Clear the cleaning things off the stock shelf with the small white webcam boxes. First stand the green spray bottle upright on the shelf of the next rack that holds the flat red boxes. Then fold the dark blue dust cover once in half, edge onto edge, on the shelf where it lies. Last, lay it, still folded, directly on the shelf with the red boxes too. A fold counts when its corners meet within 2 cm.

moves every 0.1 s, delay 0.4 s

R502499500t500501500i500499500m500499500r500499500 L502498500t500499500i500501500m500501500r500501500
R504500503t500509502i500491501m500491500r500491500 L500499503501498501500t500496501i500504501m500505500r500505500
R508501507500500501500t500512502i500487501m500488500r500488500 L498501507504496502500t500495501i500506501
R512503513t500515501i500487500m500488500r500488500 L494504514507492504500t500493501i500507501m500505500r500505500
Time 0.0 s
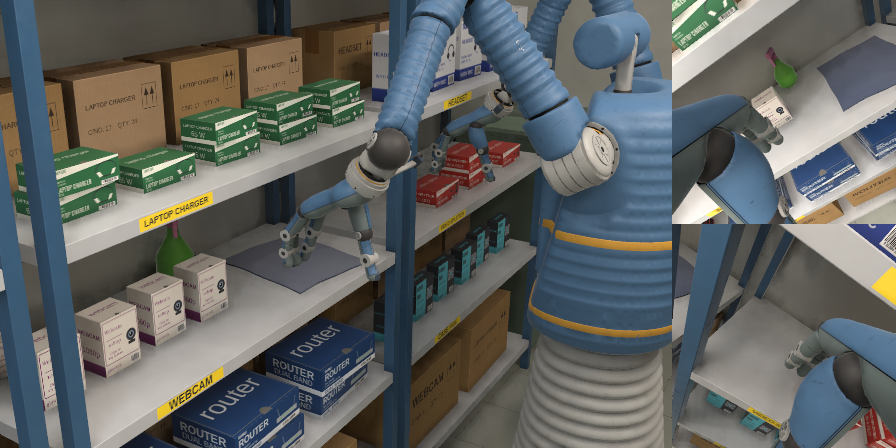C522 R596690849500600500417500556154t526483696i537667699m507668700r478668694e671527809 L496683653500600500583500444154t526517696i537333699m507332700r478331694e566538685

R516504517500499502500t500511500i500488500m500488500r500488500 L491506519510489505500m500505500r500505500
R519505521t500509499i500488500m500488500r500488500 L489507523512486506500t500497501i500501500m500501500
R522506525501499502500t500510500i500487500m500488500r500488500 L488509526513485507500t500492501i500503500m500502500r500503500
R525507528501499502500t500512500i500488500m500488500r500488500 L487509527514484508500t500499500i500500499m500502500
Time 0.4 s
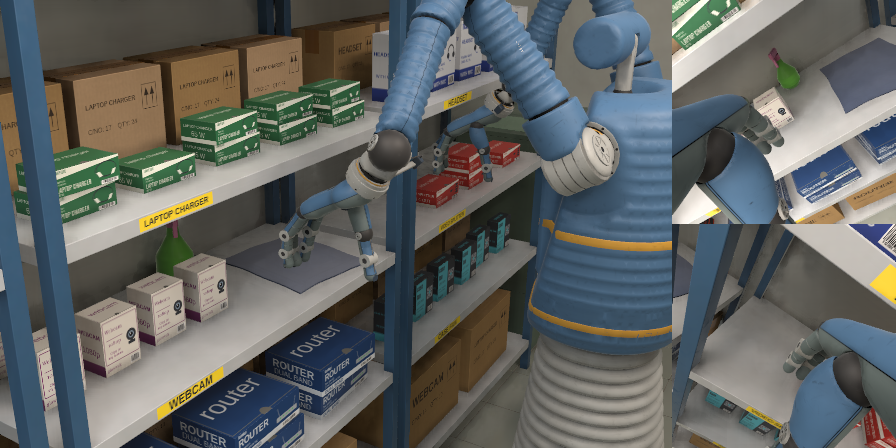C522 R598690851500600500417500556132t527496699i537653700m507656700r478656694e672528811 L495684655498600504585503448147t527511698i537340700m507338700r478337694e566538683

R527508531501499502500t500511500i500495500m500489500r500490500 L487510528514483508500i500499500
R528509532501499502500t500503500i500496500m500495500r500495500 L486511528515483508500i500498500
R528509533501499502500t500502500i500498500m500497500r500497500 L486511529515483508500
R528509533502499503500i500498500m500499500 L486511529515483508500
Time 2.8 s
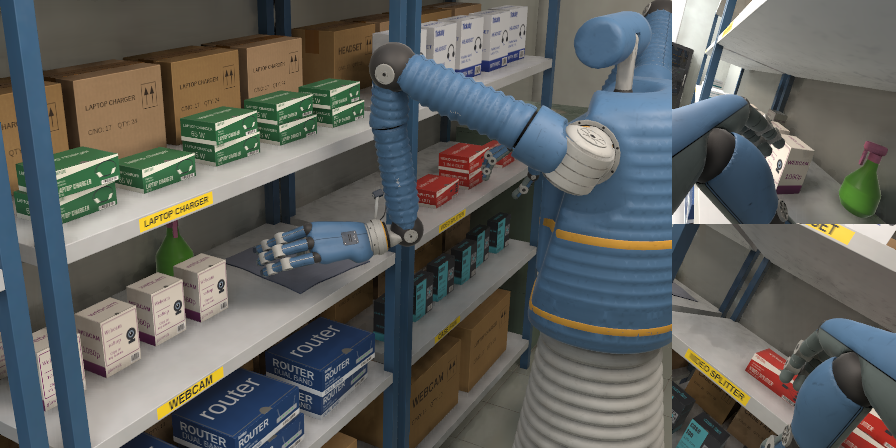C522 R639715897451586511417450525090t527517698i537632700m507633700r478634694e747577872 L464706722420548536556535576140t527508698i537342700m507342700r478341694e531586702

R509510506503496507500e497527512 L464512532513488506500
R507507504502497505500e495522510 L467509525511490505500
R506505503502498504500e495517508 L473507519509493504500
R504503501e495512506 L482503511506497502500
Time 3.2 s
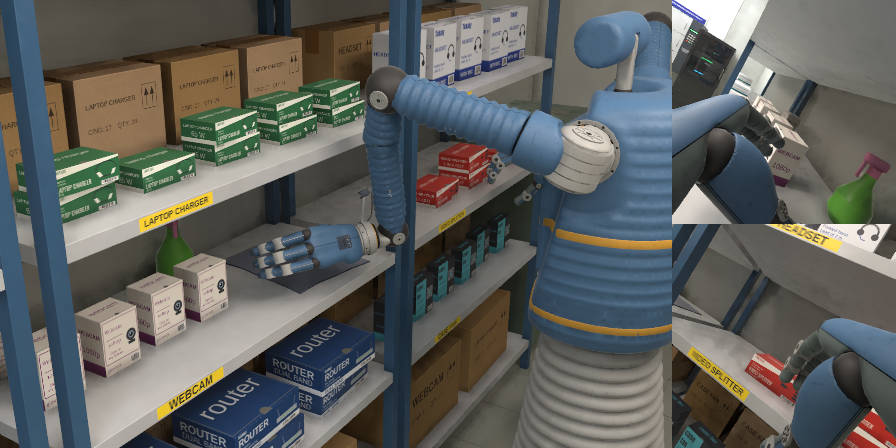C522 R644721900439579511423438516090t527517698i537632700m507633700r478634694e745590879 L455710737409533525534523591140t527508698i537342700m507342700r478341694e529604711

R503500500501499501500 L491501505
hold
hold
L500498498500501500500
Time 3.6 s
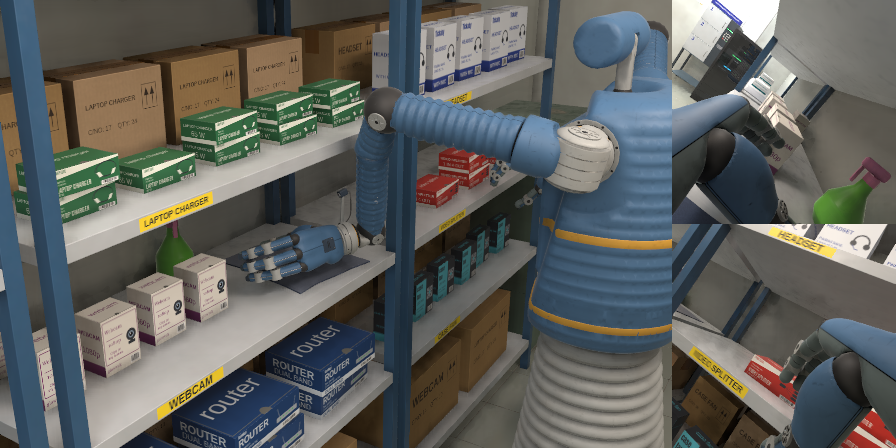C522 R645724902434575510426433512090t527517698i537632700m507633700r478634694e744594881 L445713744405526517522515596140t527508698i537342700m507342700r478341694e529613715

hold
hold
hold
hold
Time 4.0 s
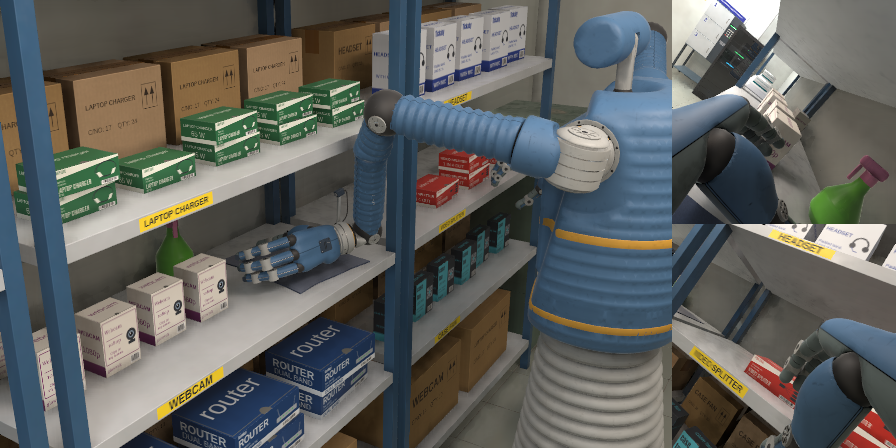C522 R646724902434574510426433511090t527517698i537632700m507633700r478634694e743595882 L444713745405526518522514597140t527508698i537342700m507342700r478341694e529615715

R500497497 L501498497
R500496496 L501497497
hold
hold
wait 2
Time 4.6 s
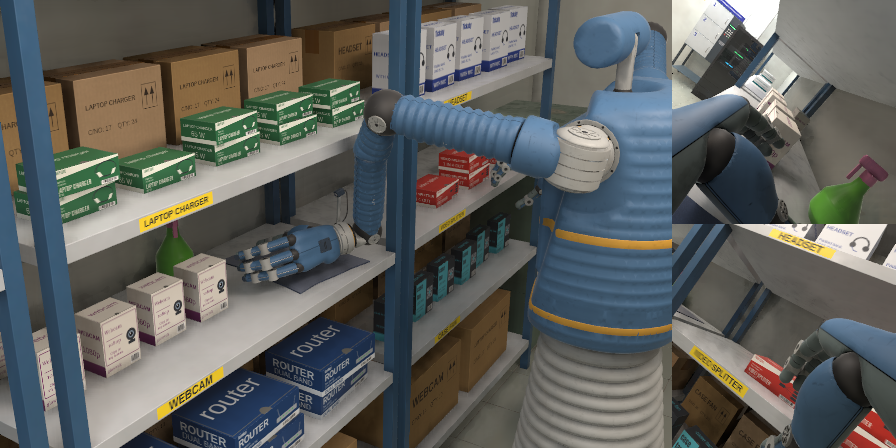C522 R646724902434575510426433511090t527517698i537632700m507633700r478634694e743595882 L444713745405526518522514596140t527508698i537342700m507342700r478341694e529614715

Le496509495
L501499498e490514484
Le484522473
Le482525466
Le483528466
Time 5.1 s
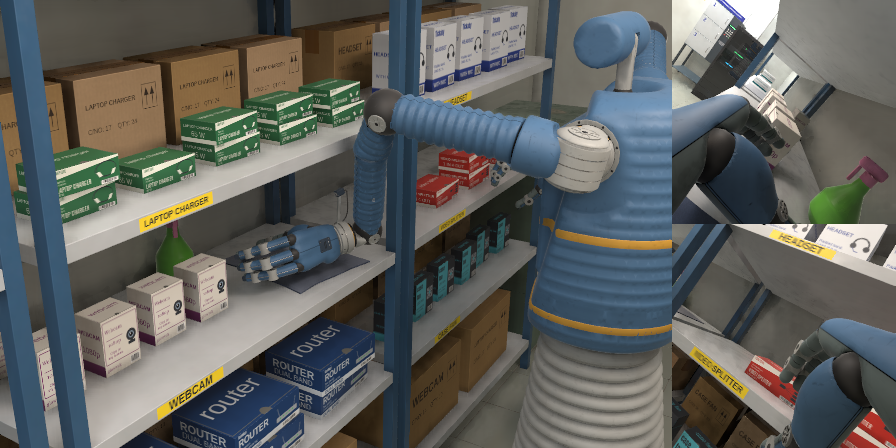C522 R646724902434575510426433511090t527517698i537632700m507633700r478634694e743595882 L444713745405526518522514596140t527508698i537342700m507342700r478341694e529614715

Le485529467
Le487530468
Le488532470
Le491534471
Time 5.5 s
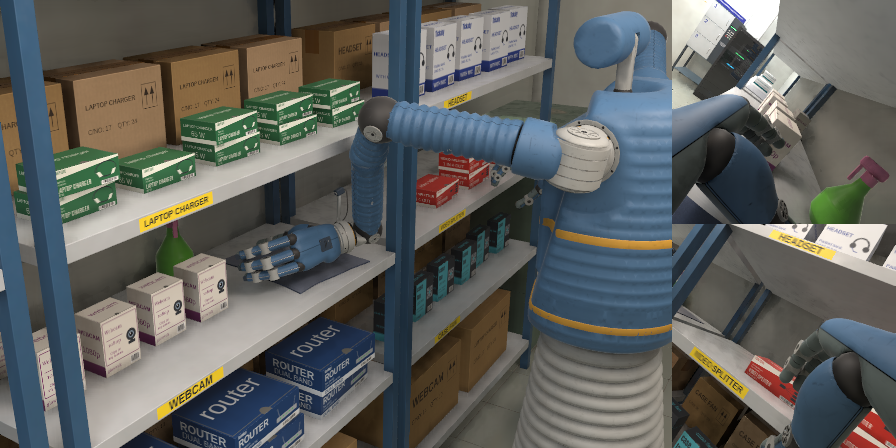C522 R646723902434574510426433511090t527517698i537632700m507633700r478634694e743595882 L444713745405527517522514597140t527508698i537342700m507342700r478341694e524618707

Le493534472
Le495532475
hold
hold
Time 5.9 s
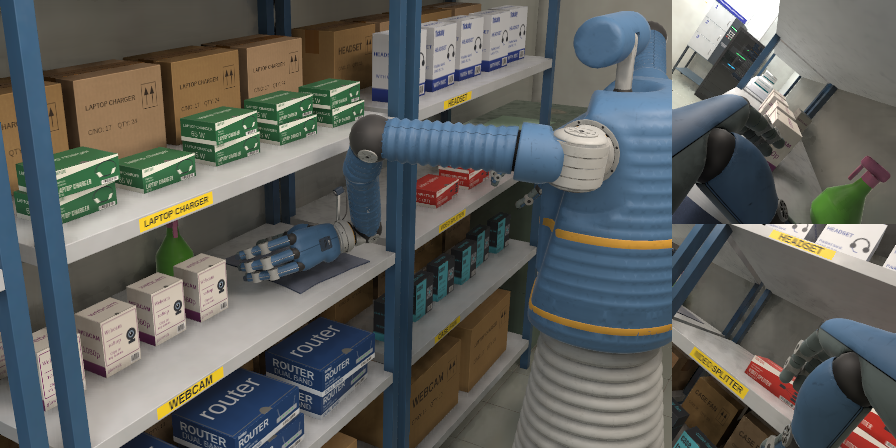C522 R646724902434575510426433511090t527517698i537632700m507633700r478634694e743595882 L444713745405527517521514597140t527508698i537342700m507342700r478341694e519627696

hold
hold
L500499498
hold
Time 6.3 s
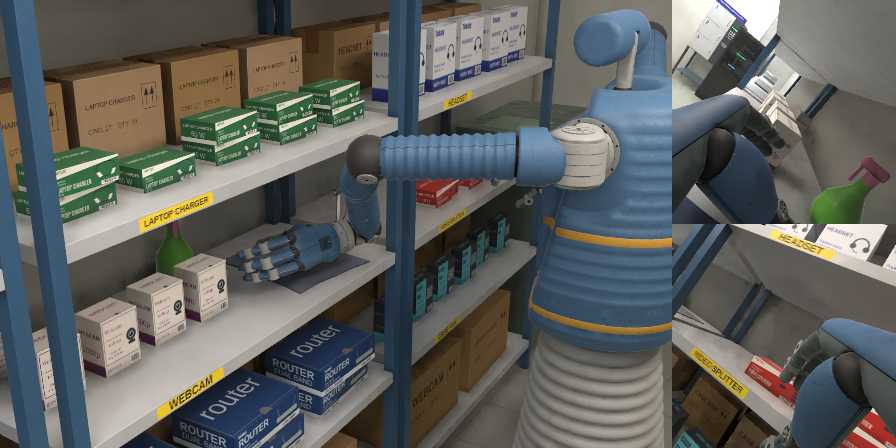C522 R646723902434575510426433511090t527517698i537632700m507633700r478634694e743595882 L444713744405527517521514597140t527508698i537342700m507342700r478341694e517636687

hold
L491500500t500495500i500505500m500505500r500505500
L480502502
L467504504500501499500t500495500i500504500m500505500r500505500
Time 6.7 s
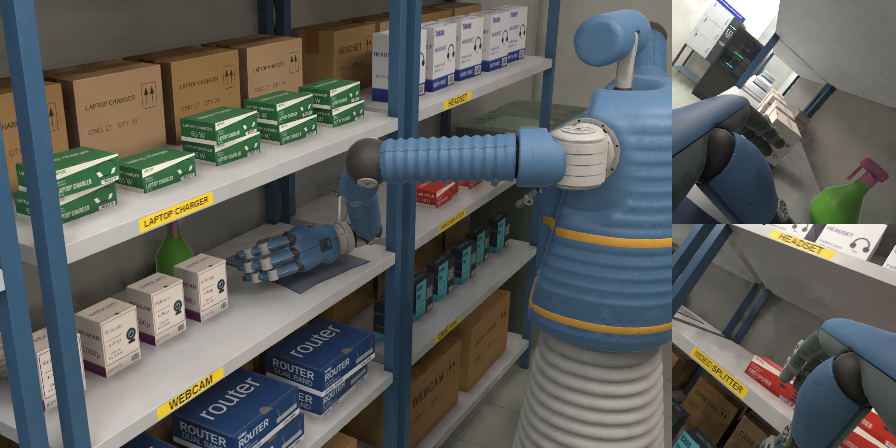C522 R646724902434574510426433511090t527517698i537632700m507633700r478634694e743595882 L444713744405526518522514597140t527508698i537342700m507342700r478341694e517637686

L459507506500502499500t499500500i500500499m500501500r500504500
L454507506500503499500t500492501i500504501m500503500
L451507507500503499500t500498500i500503500
L450506507500503498500t500492501i500505501
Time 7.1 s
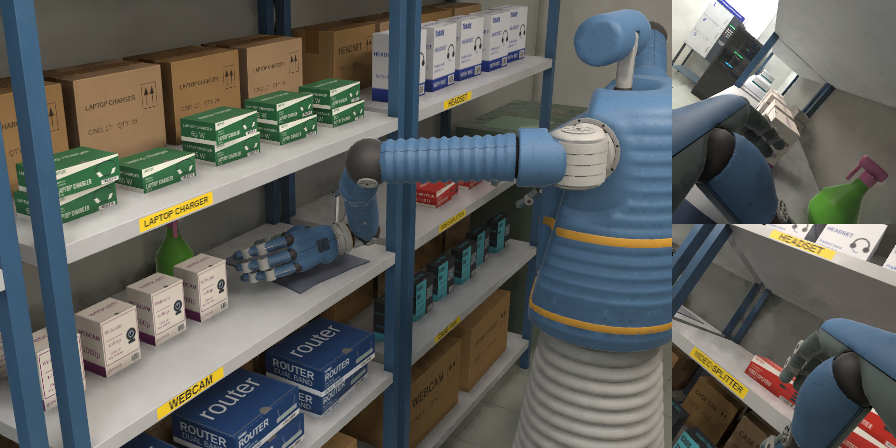C522 R646723902434574510426433511090t527517698i537632700m507633700r478634694e743595882 L441713745405525518522514597132t527503698i537346700m507346699r478345694e517637687

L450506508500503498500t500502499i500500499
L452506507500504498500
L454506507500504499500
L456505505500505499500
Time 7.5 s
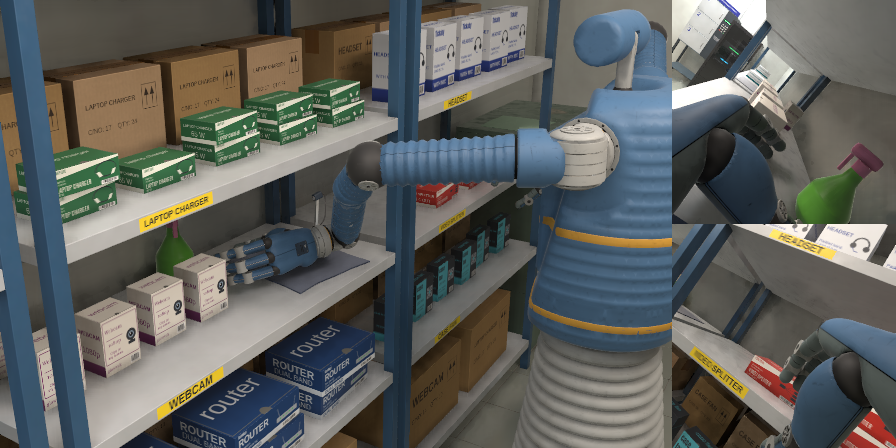C522 R646724902434575510426433511090t527517698i537632700m507633700r478634694e743595882 L426716748405526520524514596123t527498699i537350700m507349699r478349694e518640689

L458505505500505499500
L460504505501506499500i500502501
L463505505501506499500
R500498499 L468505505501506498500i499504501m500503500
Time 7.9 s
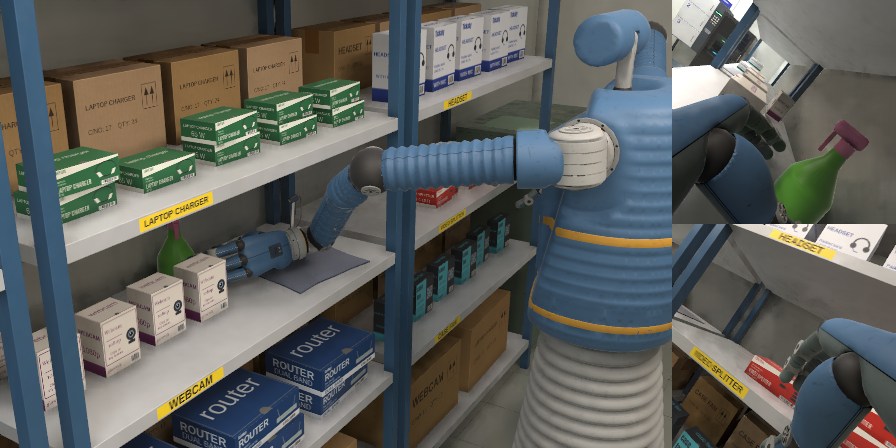C522 R646724902434575510426433511090t527517698i537632700m507633700r478634694e743595882 L409719751406527523527514595124t526500698i537350699m507350699r478349694e520644694

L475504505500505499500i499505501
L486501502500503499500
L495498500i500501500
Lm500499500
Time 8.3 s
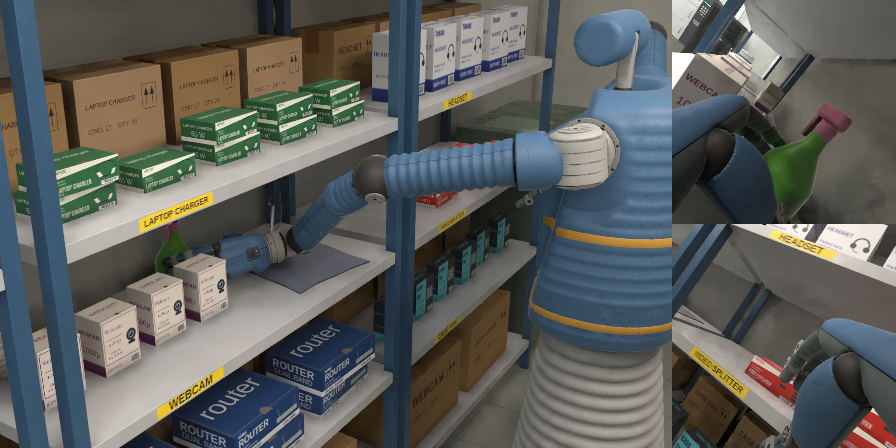C522 R646723901434575510426433511090t527517698i537632700m507633700r478634694e743595882 L395721752407527527531514594127t526500698i538347699m507347699r478349694e522651698

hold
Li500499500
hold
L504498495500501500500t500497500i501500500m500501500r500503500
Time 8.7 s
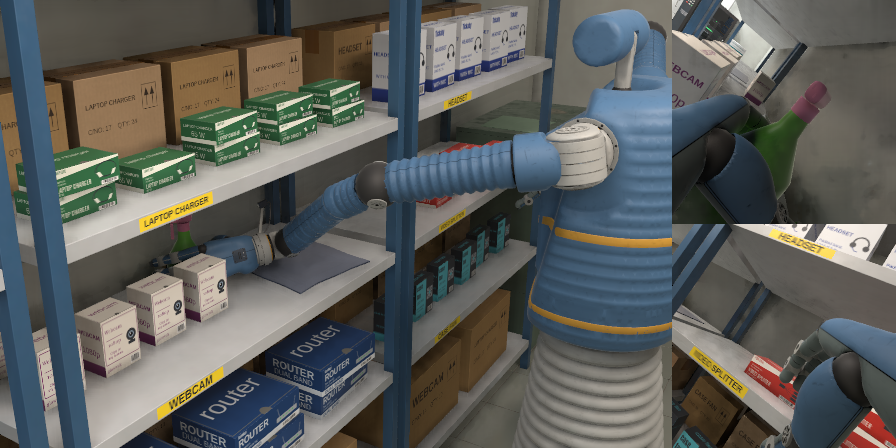C522 R646723902434575510426433511090t527517698i537632700m507633700r478634694e743595882 L388722755409528531535514593123t526500698i537352700m507351699r478349694e524654700

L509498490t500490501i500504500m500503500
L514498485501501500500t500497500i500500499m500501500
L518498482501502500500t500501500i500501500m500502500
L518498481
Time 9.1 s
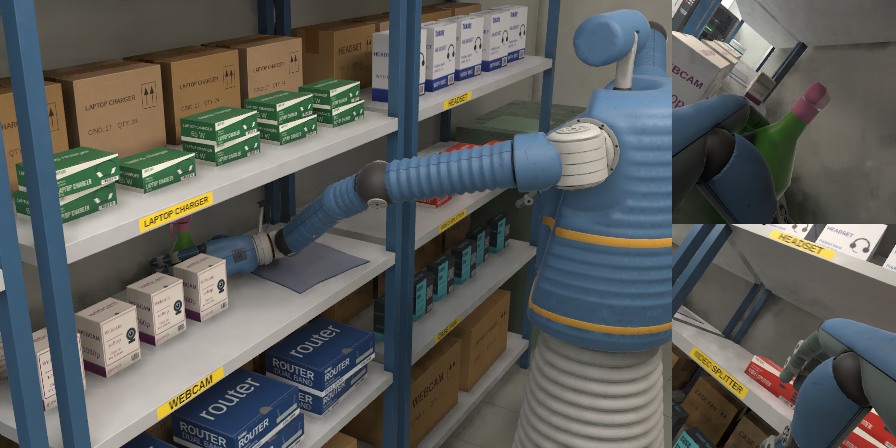C522 R646723902434574510426433511090t527517698i537632700m507633700r478634694e743595882 L388722755409528531535514593124t526500698i537351700m507350699r478349694e524654700

L516498483
L511498487500501500500
L507499492e499505496
hold
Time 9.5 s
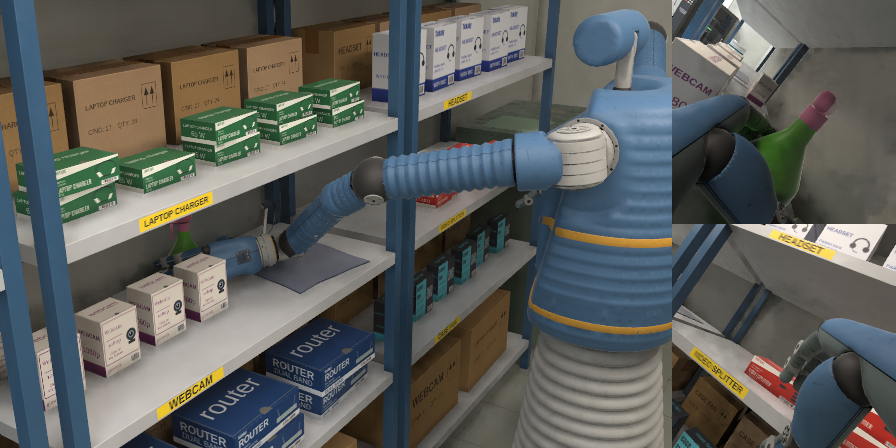C522 R646723902434574510426433511090t527517698i537632700m507633700r478634694e743595882 L393722751409528532537513592118t526496698i537353700m507352699r478352694e520648692

hold
hold
hold
R501498498 Lt500495500i500504500m500505500r500505500
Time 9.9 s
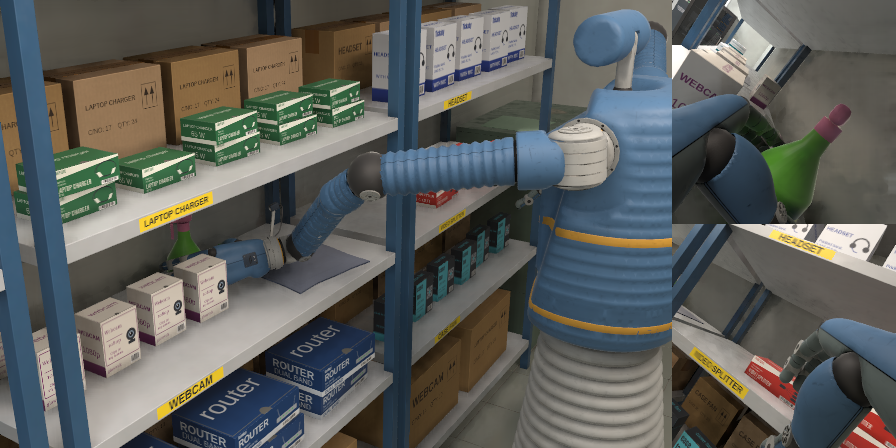C522 R646723902434574510426433511090t527517698i537632700m507633700r478634694e743595882 L396722748410528533538513592118t526497698i537353700m507353699r478352694e518645688

hold
Lt500495500i500504500m500505500r500505500
Lt500496500i500504500m500505500r500505500
Lt500496500i500504500m500505500r500505500
Lt500496500i500504500m500505500r500505500
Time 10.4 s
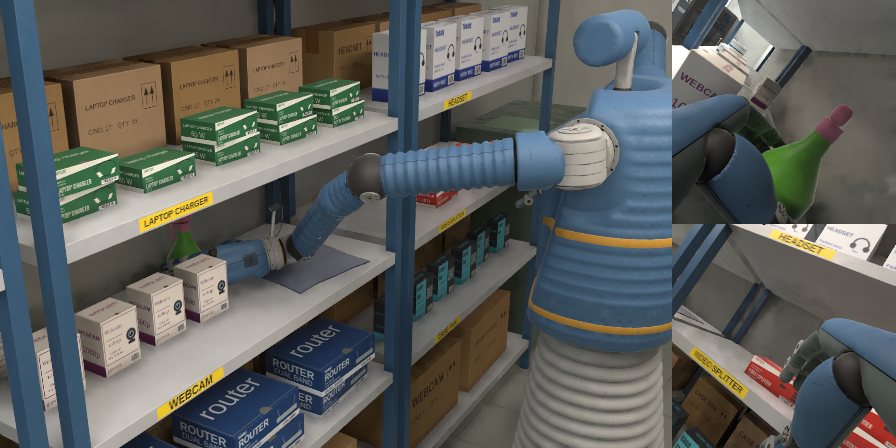C522 R646723902434574510426433511090t527517698i537632700m507633700r478634694e743595882 L397722747410528533538513592113t526494698i537356700m507356699r478355694e518646688

Lt500501500i500504500m500505500r500505500
Li500504500m500505500r500505500
Li500504500m500505500r500505500
Li500504500m500505500r500505500
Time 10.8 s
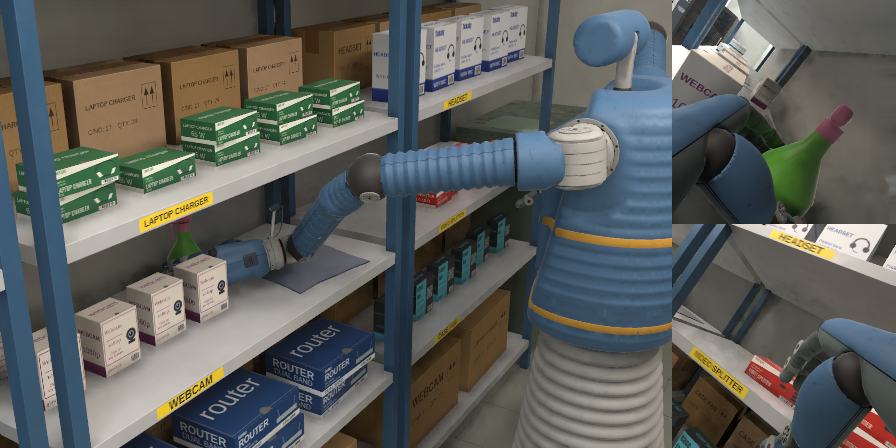C522 R646723902434574510426433511090t527517698i537632700m507633700r478634694e743595882 L397722747410528533538513592104t527490698i537360700m507361699r478361694e518646687

Li500505500m500505500r500505500
Li500505500m499499500r500505500
Li500505500r500505500
Lt500499500i500500499m499500500
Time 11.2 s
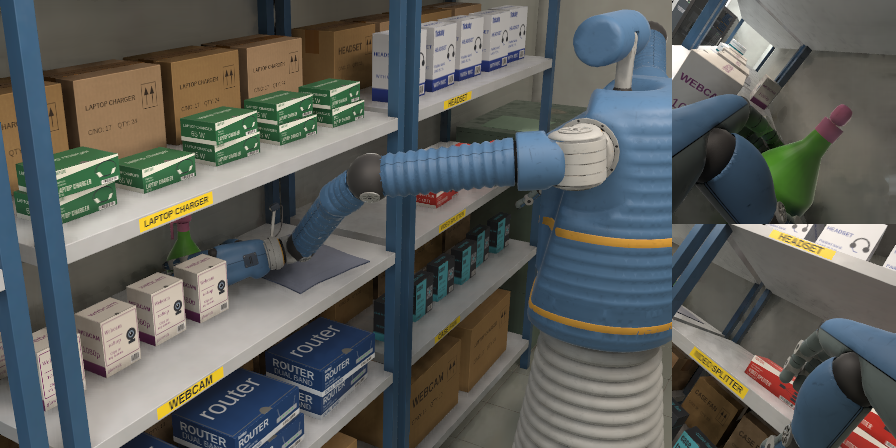C522 R646723902434574510426433511090t527517698i537632700m507633700r478634694e743595882 L397722747410528533538513592098t526490698i537365700m508367699r478367694e518646687

Lt500491500i500504499m500504499
Lt501482500i500508499m501506499
Lt501477499i500512499m501507499
Lr500503500
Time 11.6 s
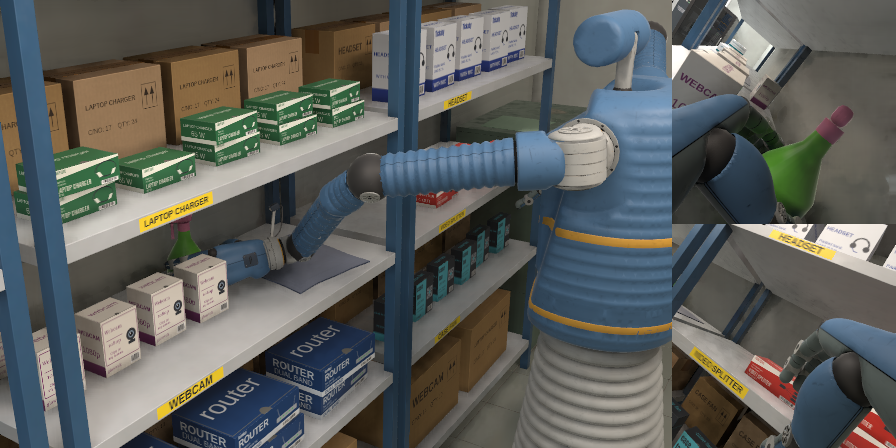C522 R646723902434574510426433511090t527517698i537632700m507633700r478634694e743595882 L397722747410528533538513592096t526491698i537370700m507368699r478373694e518646687

Lt500477499i500514499m500509499
Lr500504500
hold
Lm500508499
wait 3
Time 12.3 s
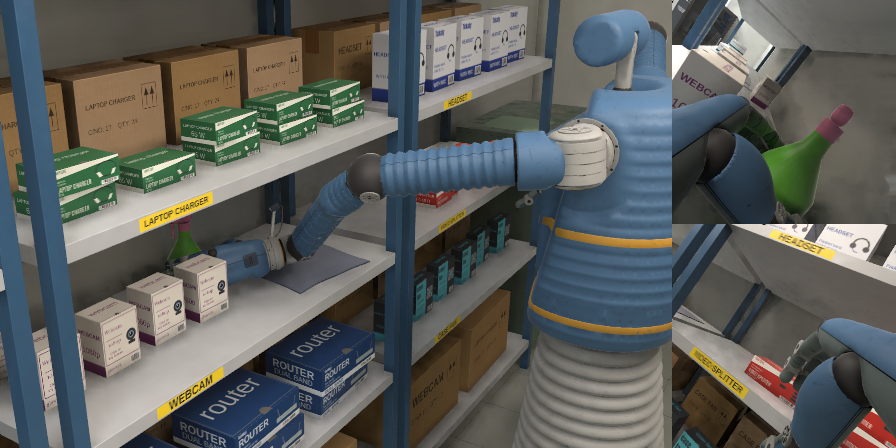C522 R646723902434575510426433511090t527517698i537632700m507633700r478634694e743595882 L397722747410528533538513592091t527488698i537371699m507371699r478376694e518646687

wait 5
L506491504
L514483510
L526476516500501500500
L538474518500502500500
L551479517500504500500
L560485515500505501500
L565490513500507501500
L567493512501508501500
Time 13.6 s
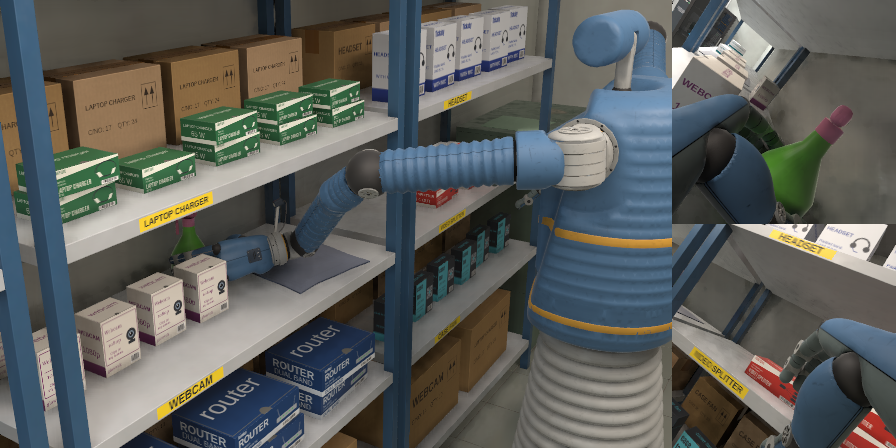C522 R646723902434575510426433511090t527517698i537632700m507633700r478634694e743595882 L400719750410528533538513592091t526488698i537371699m507371699r478376694e518642687

L568495510501510501500
L569495508501512501500
L569496506501514500500e497493488
L569497505500516500500
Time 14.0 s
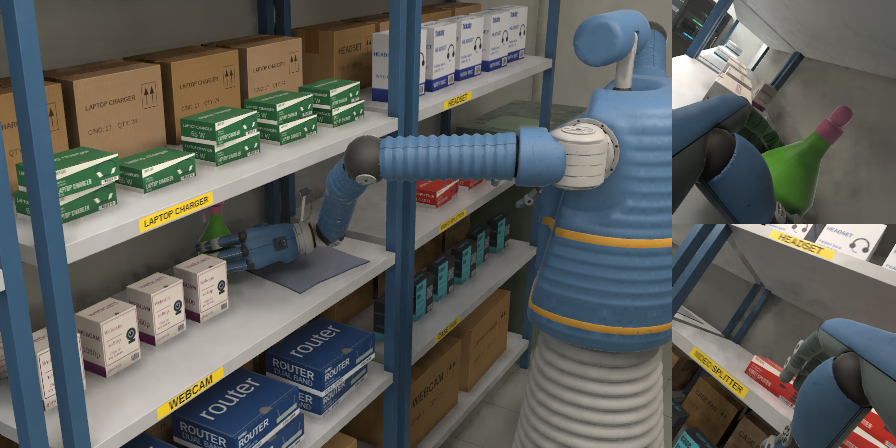C522 R646724902434574510426433511090t527517698i537632700m507633700r478634694e743595882 L419713756412528538543514589091t526488698i537371699m507371699r478376694e516634684

L569498504501518500500
L569499503501519501500t502477499i499513499r500504499
L569499503501519501500
L569498503501519501500
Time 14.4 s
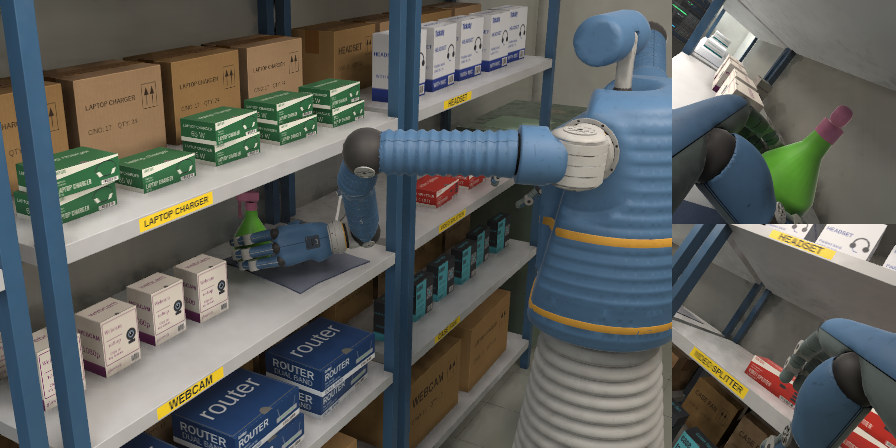C522 R646724902434574510426433511090t527517698i537632700m507633700r478634694e743595882 L442712760417528549554514583091t526488698i537371699m507371699r478376694e515629680

L569499504501519500500
L568499504501518500500
L568499504501518500500
L568498505501518500500
